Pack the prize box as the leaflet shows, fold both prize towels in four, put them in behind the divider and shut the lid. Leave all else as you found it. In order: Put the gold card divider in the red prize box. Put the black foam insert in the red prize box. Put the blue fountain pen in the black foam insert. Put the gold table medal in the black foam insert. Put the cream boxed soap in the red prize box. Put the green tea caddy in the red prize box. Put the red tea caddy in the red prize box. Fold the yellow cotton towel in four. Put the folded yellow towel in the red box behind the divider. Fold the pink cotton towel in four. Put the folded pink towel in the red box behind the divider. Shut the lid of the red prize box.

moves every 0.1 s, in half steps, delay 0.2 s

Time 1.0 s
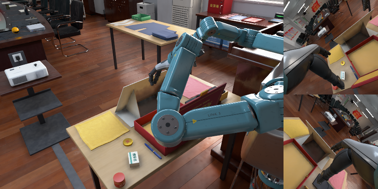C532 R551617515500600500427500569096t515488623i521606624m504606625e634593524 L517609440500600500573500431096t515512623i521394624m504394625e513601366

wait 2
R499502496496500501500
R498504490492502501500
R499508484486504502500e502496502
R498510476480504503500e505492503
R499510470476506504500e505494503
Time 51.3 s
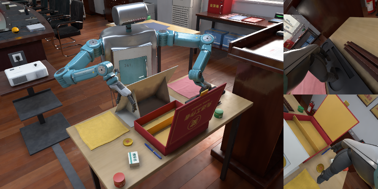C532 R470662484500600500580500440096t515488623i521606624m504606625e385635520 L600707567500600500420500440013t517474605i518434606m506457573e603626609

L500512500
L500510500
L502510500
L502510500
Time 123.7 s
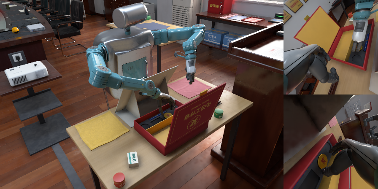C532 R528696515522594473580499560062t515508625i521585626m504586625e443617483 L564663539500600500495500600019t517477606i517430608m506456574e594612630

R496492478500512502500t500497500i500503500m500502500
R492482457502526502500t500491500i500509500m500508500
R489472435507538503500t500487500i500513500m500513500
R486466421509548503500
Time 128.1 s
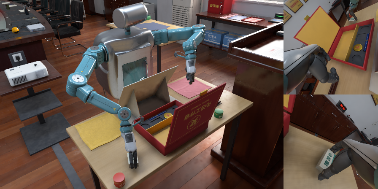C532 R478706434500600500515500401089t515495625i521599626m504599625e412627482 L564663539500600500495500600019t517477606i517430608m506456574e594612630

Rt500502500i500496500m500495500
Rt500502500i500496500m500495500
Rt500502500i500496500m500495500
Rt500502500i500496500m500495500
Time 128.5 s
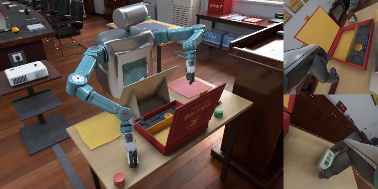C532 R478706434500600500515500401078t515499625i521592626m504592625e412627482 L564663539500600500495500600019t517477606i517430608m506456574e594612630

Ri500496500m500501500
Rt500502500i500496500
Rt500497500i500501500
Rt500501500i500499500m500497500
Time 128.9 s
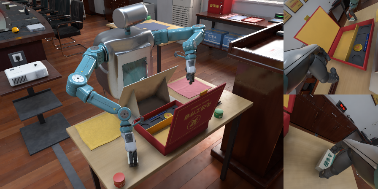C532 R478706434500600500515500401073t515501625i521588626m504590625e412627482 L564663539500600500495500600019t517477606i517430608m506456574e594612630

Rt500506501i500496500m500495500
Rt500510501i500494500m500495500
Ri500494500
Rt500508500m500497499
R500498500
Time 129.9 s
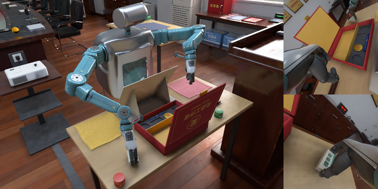C532 R480702436500600500521500402070t515502625i521587626m504587625e409624482 L564663539500600500495500600019t517477606i517430608m506456574e594612630

R531440560506446497500e471468507
R531448560506444497500e475476506
R530452558506444497500
R529466562506444499500
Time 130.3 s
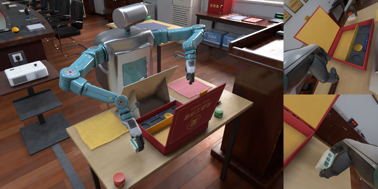C532 R486689448501600503555502417070t515502625i521587625m504587625e403618484 L564662539500600500495500600019t517477606i517430608m506456574e594612630

R533474563506444499500
R533486563506444501500
R535492563506444501500
R535496563506444499500
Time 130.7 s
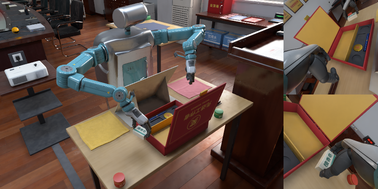C532 R492683461500600507584504446070t515502625i521587626m504587625e403615484 L564663539500600500495500600019t517477606i517430608m506456574e594612630

R533500563506444501500e531500493
R534504565504444501500e539502491
R534504565504446501500e543508492
R534506565504446501500e545514492
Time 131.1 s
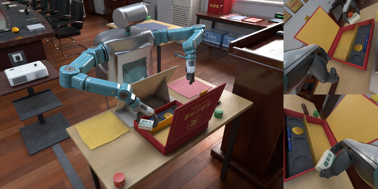C532 R499682474495599510598506484070t515502625i521587626m504587625e409616482 L564662539500600500495500600019t517477606i517430608m506456574e594612630

R533508563505444503500e552516493
R533514563505444503500e564520495
R533514561505444503500e567518499
R531524562503448504500
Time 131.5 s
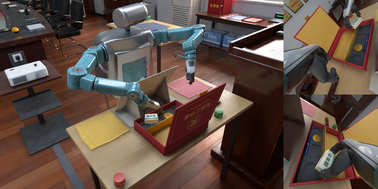C532 R506684488490599510597508524070t515502625i521587625m504587625e420619481 L564663539500600500495500600019t517477606i517430608m506456574e594612630

R528534556503454504500
R520540535502470502500t501510501i499493500
R509540515502486500500
R501526504500496500500
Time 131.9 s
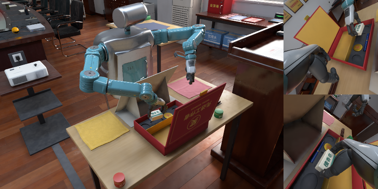C532 R512690500484598508582509556070t515502625i521587625m504587625e433625482 L564663539500600500495500600019t517477606i517430608m506456574e594612630

R500510502
hold
hold
hold
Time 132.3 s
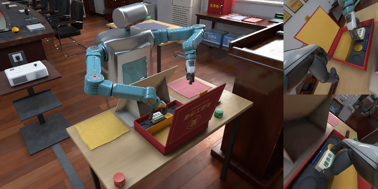C532 R513694501484598508580509559070t515502625i521587625m504587625e434627482 L564663539500600500495500600019t517477606i517430608m506456574e594612630

R502508500500498500500
R505516503
R505520503
R504516501
R506510499
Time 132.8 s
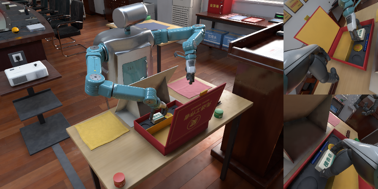C532 R513697502484598507579509560070t515502625i521587625m504587625e435628483 L564663539500600500495500600019t517477606i517430608m506456574e594612630

R508506499
R510502500
R508500501
R502502500494500491500
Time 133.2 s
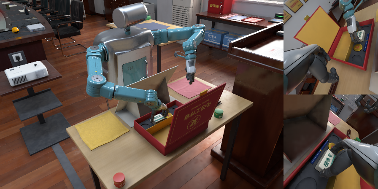C532 R514699501484598507579509560070t515502625i521587625m504587625e437630483 L564663539500600500495500600019t517477606i517430608m506456574e594612630

R496506501491500481500e473498495
R492508503490500477500
R492508503490500479500
R492508503494500487500
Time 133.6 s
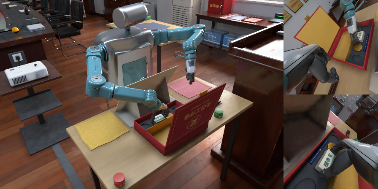C532 R515700502492600503580505560070t515502625i521586626m504587625e432629482 L564663539500600500495500600019t517477606i517430608m506456574e594612630

R494506501
hold
hold
Rt500507500i500496500m500497500 L517510491500504500500
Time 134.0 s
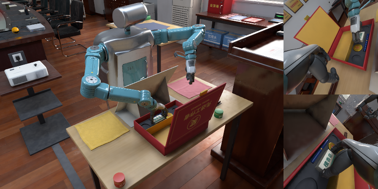C532 R514701502500600499580500560070t515502625i521586626m504587625e429630482 L564663539500600500495500600019t517477606i517430608m506456574e594612630

Rt500502500i500499500m500499500 L538522483500510500500
Rt500499500i500501500m500501500 L556536474500516500500
R500500500t500499500i500501500m500501500 L569542466500520500500
R500482500t500498500i500502500m500502500 L577546462500522500500
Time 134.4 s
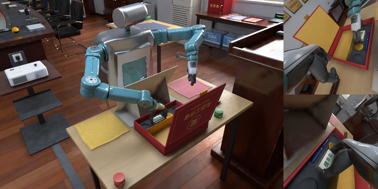C532 R514701502500600500580500560071t515501625i521587625m504587625e429630482 L569666537500600500500500600019t517477606i517430608m506456574e594614629

R499460496500502500500t500498500i500502500m500503500 L579548462500522500500
R504442479500514500500 L579548464498522498500
R510436462502530500500t500499500i500505500m500506500e485458495 L579546462498522498500
R511436447502542500500i500505500 L581548462500522498500
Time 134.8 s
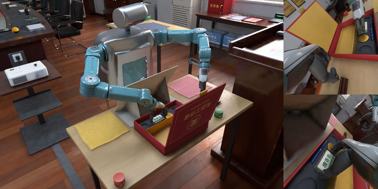C532 R514696501500600499581501558076t515499625i521589625m504590625e427627481 L585675529500600501515499599019t517477606i517430608m506456574e594620623

R509440444500548500500t500501500m500503500 L579548464500522498500
R498442452500550500500 L571550467498520498500
R486440464500550500500 L560554473500516498500
R470440481500552500500 L538550483500510498500
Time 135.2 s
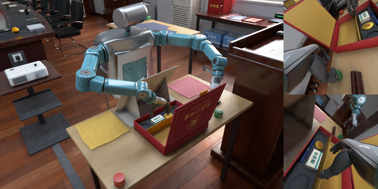C532 R515683490500600500595500531081t515499625i521594625m504595625e423617481 L602685521499600500531500595019t517477606i517430608m506456574e590629609

R459440495500552500500e447450509 L517542493
R450442507500548500500e441456512 L508524499500502498500
R447448513500544500500
R455460512500536500500
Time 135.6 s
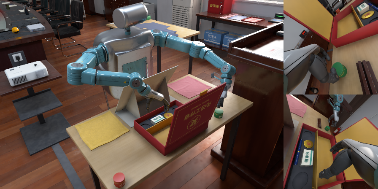C532 R509670487500600500600500494080t515499625i521594625m504595625e412608483 L608695518499600500537500593019t517477606i517430608m506456574e586634600

R469472509500526500500 L500500500
R485486505500514502500
hold
R500500500
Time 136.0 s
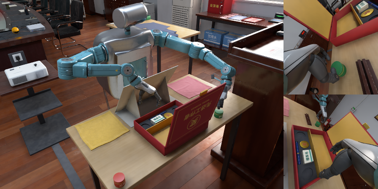C532 R500662489501600499596499472080t515499625i521594625m504595625e405605484 L608695518500600500537500593019t517477606i517430608m506456574e586634600

hold
hold
Lt500500502i500498502m500500501
Lt500505509i499492510m500499512
Lt502517516i501479516m499491531
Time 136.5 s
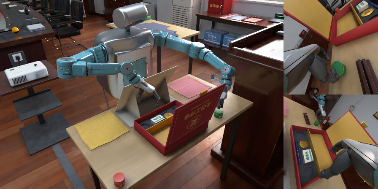C532 R500662489500600500596500471080t515499625i521594625m504595625e405605484 L608695518500600500537500593019t517477606i517429609m506456574e586634600

Lt500528515i502472513m498462546
Lt500529507i504478505m498441536
Lt498517501i502490500m499449517
Lt498507499i503495499m500475502
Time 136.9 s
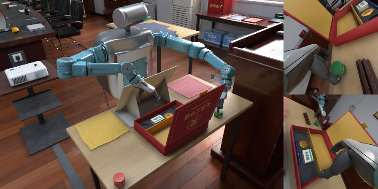C532 R500662489500600500596500471080t515499625i521594625m504595625e405605484 L608695518500600500537500593078t518504624i519400625m504422623e586634600

Lt498503499m500490499
Lm500496500
Li500499500
hold
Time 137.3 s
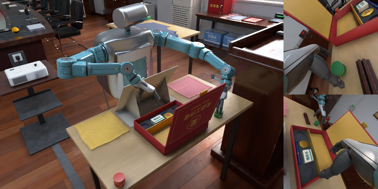C532 R500662489500600500596500471080t515499625i521594625m504595625e405605484 L608695518500600500537500593096t516512623i521395624m504394625e586634600

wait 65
L500502500t500498501m500501500
L502516498t500488502i500506501m500506500
L502532498t500484502i500511501m500512500
L500538498i500512501m500512500
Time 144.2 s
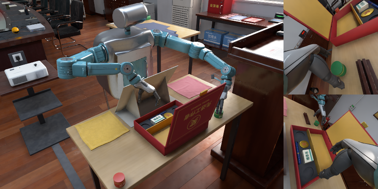C532 R500662489500600500596500471080t515499625i521594625m504595625e405605484 L608696518500600500537500593096t515511623i521395624m504394625e585635599

L500534500t500497500i500506500m500511500
L500522500t500498500i500504500m500505500
Lt500501500i500499500m500499500
Lt500491500i500505500m500502500
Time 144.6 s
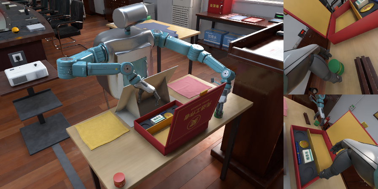C532 R500662489500600500596500471080t515499625i521594625m504595625e405605484 L608703518500600500537500593074t516498625i521407626m504409625e583639597

Lt500500499i500502500m500502500
Lt500494500i500505500m500504500
Lt500501500i500501500m500502500
Lt500496500i500504500m500505500
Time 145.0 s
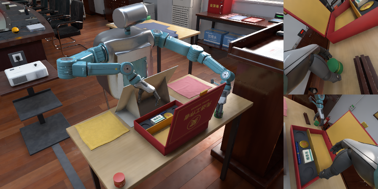C532 R500662489500600500596500471080t515499625i521594625m504595625e405605484 L608703518500600500537500593068t516494625i521411626m504410625e583639597

Li500504500m500505500
Lt500497500i500504500m500505500
Lt500496500i500504500m500505500
Li500504500m500505500
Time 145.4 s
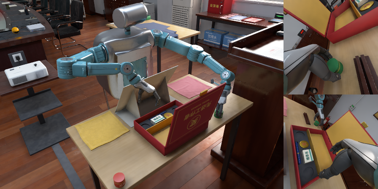C532 R500662489500600500596500471080t515499625i521594625m504595625e405605484 L608703518500600500537500593059t516490625i521416626m504416625e583639597

Lt500496500i500505500m500505500
Lt500496500i500505500m500505500
Lt500496500i500505500m500505500
Lt500496500i500505500m500501500
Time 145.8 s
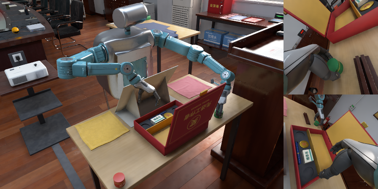C532 R500662489500600500596500471080t515499625i521594625m504595625e405605484 L608703518500600500537500593049t516486625i521421626m504422626e583639597

Lt499501500i500502500
Lt500496499i500502499m500502499
Lt500492499i500504499m500504499
Lt501488498i500506499m500504499
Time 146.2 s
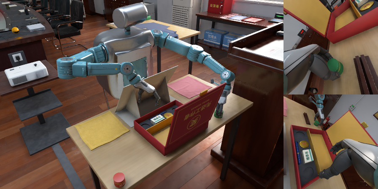C532 R500662489500600500596500471080t515499625i521594625m504595625e405605484 L608703518500600500537500593048t515486625i521424626m504423625e583639597

hold
L500498500i500507499m500505499
L496484501500502500500
L488466502500508500500e512476512
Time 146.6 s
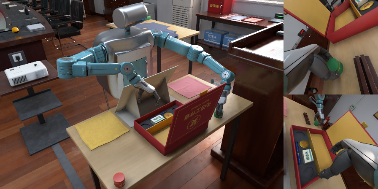C532 R500662489500600500596500471080t515499625i521594625m504595625e405605484 L608703518500600500537500593046t516484624i521424625m504424625e583639597

L470448505500518502500
L453436508503528504500
L441426508503536506500
L435424509503542506500
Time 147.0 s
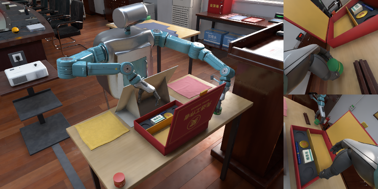C532 R500662489500600500596500471080t515499625i521594625m504595625e405605484 L603694519499600501548500588046t516485624i521424625m504424625e586633600

L425434511505546505500
L415446515507548505500e500472490
L409464514507550505500e495480483
L407482514507554503500e490492475
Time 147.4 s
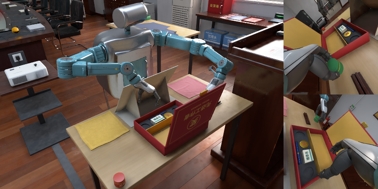C532 R500662489500600500596500471080t515499625i521594625m504595625e405605484 L587680521497600504574499568046t516485624i521424625m504424625e587627600

L403492513507554505500e484500468
L401498513507552505500e482502465
L399500513509552503500
L401502515509554503500
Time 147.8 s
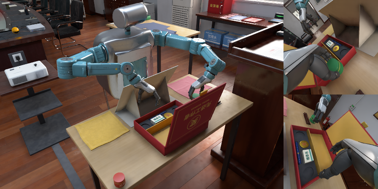C532 R500662489500600500596500471080t515499625i521594625m504595625e405605484 L567677524497599510594499535046t516485624i521424625m504424625e584626594

L405508512507554503500
L415520511507550503500
L444548508507538503500
L476568504504524501500e473528472
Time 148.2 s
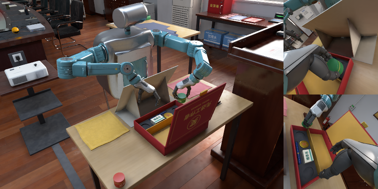C532 R500662489500600500596500471080t515499625i521594625m504595625e405605484 L547679527501599516600499497045t516485624i521424625m504424625e578628585

L496566503
L500548500500504500500
L500526500
L500510500
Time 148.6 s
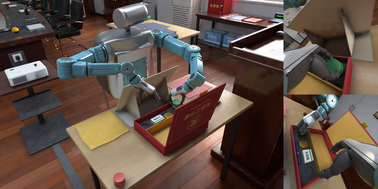C532 R500662489500600500596500471080t515499625i521594625m504595625e405605484 L544692528502598517599500486045t516485624i521424625m504424625e574634581

hold
hold
hold
L500508500
L500516500
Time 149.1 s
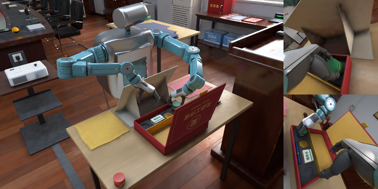C532 R500662489500600500596500471080t515499625i521594625m504595625e405605484 L544693528502598517599500486045t516485624i521424625m504424625e573635581

L500516498
L498512498498500500500
L497506496
L499502494
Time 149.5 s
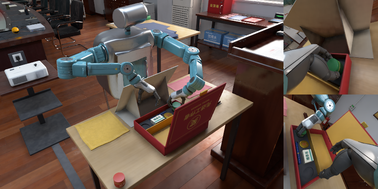C532 R500662489500600500596500471080t515499625i521594625m504595625e405605484 L544696528502598517599500486045t516485624i521424625m504424625e573636581

L499500492
L499502492
L500502500490500502500
L501504506482500503500
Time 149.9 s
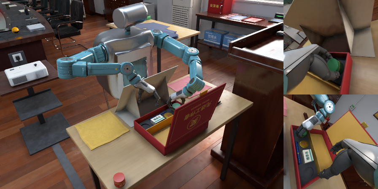C532 R500662489500600500596500471080t515499625i521594625m504595625e405605484 L544697526502599517599500486045t516485624i521424625m504424625e571637579

L502504512476500504500
L502506512476500504500
L501506508
L501506504
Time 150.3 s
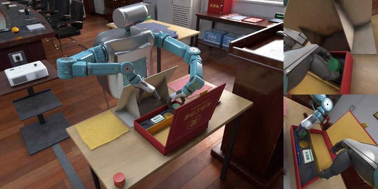C532 R500662489500600500596500471080t515499625i521594625m504595625e405605484 L544698527500600504599500486045t516485624i521424625m504424625e578638588

hold
L500502500500500500500
hold
hold
R490508477500504500500t500503500i500495500m500495500 L500504500t500494500i500503500m500502500
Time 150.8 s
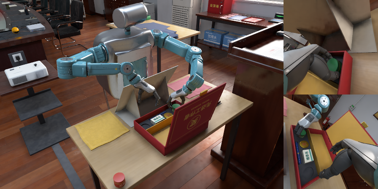C532 R500662489500600500596500471080t515499625i521594625m504595625e405605484 L544698528500600500599500486045t516485624i521424625m504424625e579639589

R480516453500510500500 Lt500501500i500501500m500501500
R469524428500516500500t500503500 Li500499500m500499500
R463528415500518500500t500499500i501500500m501500500e467516508 L500498500500498500500t500501500i500498500m500498500
R460530408500518500500t500507500i500495500m500497500e469516507 L502478502500494500500t500502500i500497500m500497500
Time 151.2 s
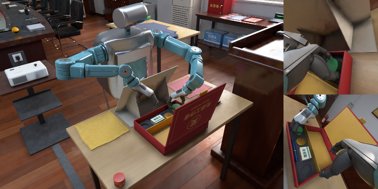C532 R496665481500600500594500465073t515502625i521590625m504590625e401608485 L544698528500600500599500486048t516487624i521424625m504424625e579639589

R459528404500518500500t500501500i500499500m500499500e475514506 L505454503500488500500t500503500i500497500m500497500e519472517
R461528403500520500500t500504500i500497500m500498500e483514505 L512448508500470500500t500503500i500496500m500495500e528468534
R461528405498520500500t500499500i500502500m500501500e490510504 L518452509500454500500t500501500e534472553
R462532407498520500500 L520464513500446502500t499500500e535482561
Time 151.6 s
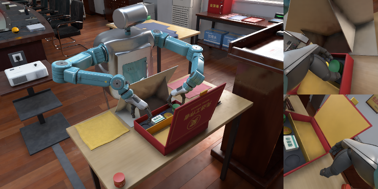C532 R488671460500600501588500452068t515505625i521587625m504589625e396611486 L545691528500600499600500497054t516489624i521420625m504420625e582634593

R461530403500520500500 L522466512500444502500i500499500e533480561
R459528404500520500500 L522466512500444500500i500499500
R457528404498520500500 L522466512500444500500
R459528406498520500500 L520466511500444502500
